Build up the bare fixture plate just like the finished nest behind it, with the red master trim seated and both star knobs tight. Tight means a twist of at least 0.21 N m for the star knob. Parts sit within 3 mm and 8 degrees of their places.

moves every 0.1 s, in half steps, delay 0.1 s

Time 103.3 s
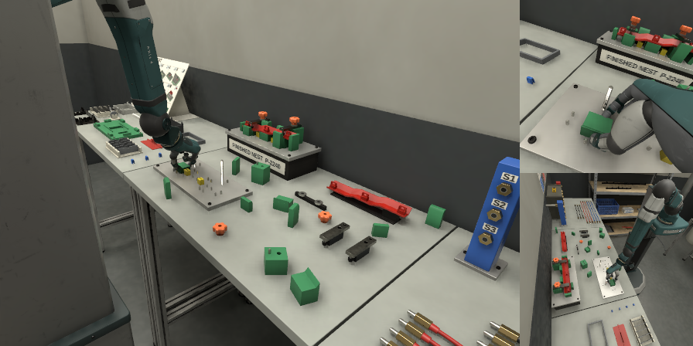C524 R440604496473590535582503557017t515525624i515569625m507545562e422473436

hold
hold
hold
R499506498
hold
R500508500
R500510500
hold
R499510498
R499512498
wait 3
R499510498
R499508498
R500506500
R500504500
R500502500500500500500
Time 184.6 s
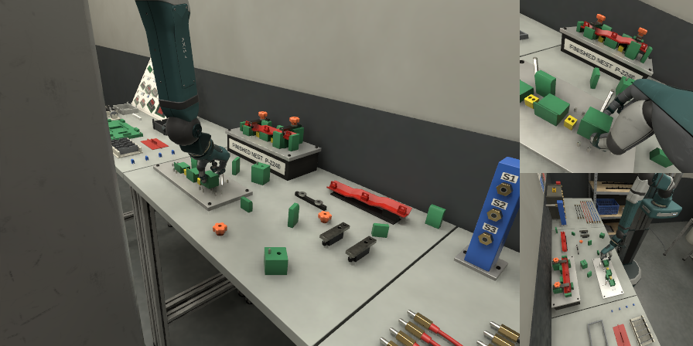C524 R466599465480594529577497564016t515525624i516569625m506544563e447466410

R498496501
R498488501
R497468499
R494450497499498498500
R489444497493490495500
R484448500484480493500
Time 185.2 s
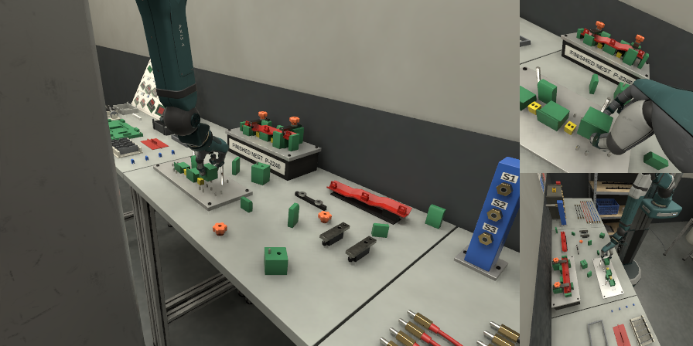C524 R465590464480594527575497566016t515525624i516569625m506544563e445458407

R483462503478474490500
R483478503478472490500
R483488503478470490500
R483490503478470490500
R482490501480470489500t503518495m500501500
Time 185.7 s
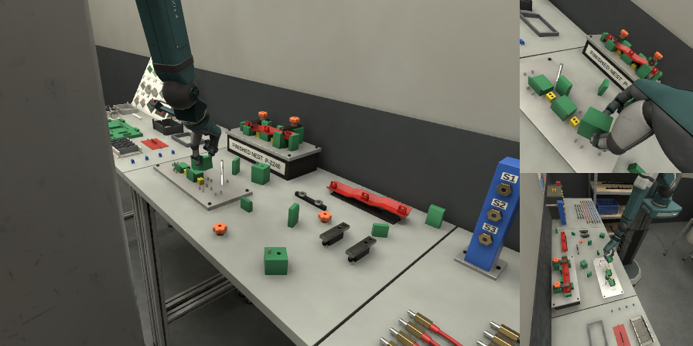C524 R461585464486599504557504582016t515525624i516569625m506544563e441450405

R482488501481470490500
R483488503479470491500
R485488502479470491500
R485486502482468492500
R482486501482468492500
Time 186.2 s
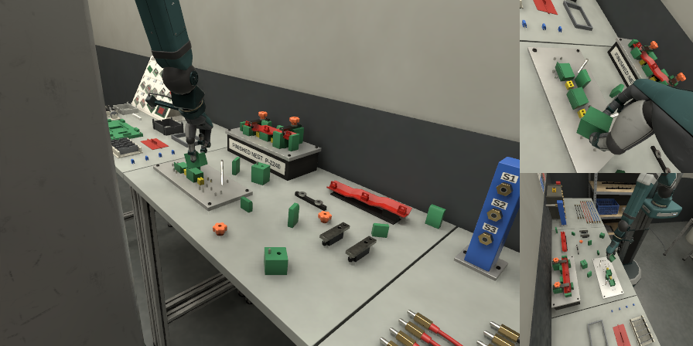C524 R457581463497598483531517594017t516525624i516569625m506545563e438448405

R481488499482468492500
R481488499481468495500
R482488501481468495500
R482490501483466494500
R482492501484466496500
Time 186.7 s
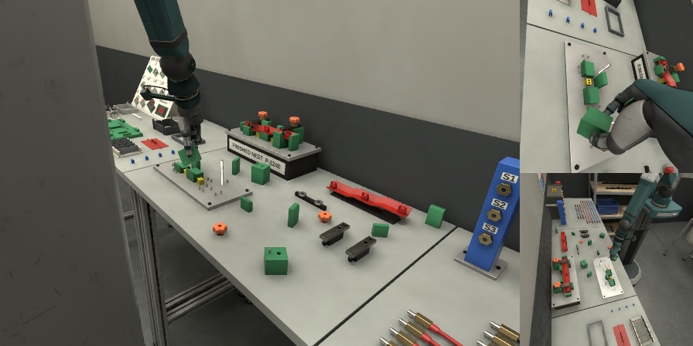C524 R454579463509595469507530595017t516525624i516569625m506545563e435446405

R484492500484466496500
R483492498482466497500
R483494498485466497500
R485496497485466497500
R486498499483466498500
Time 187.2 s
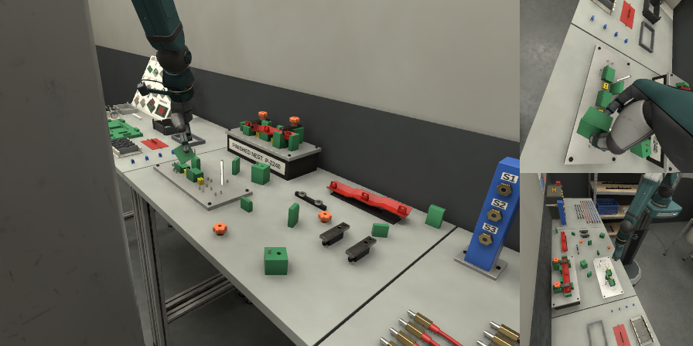C524 R450577462523589461480543588017t516525624i516569625m506545563e432447406

R485500497483466498500
R486500496484466500500
R485500495484466500500
R485500495485466502500
R484502496485466502500
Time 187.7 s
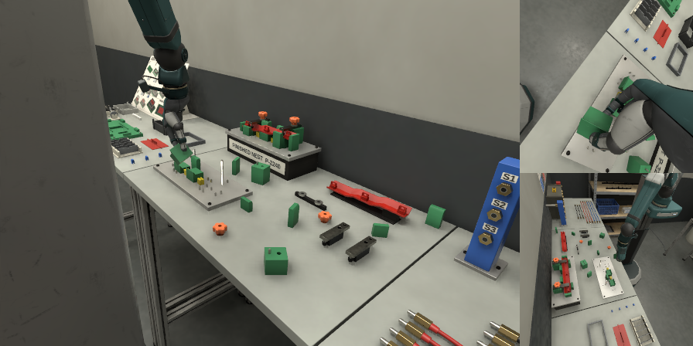C524 R447577461536583458456555571017t516525624i516569625m506545563e430450409

R486502496487468501500
R492500498492480502500
R496500498
hold
R500500500500500500500
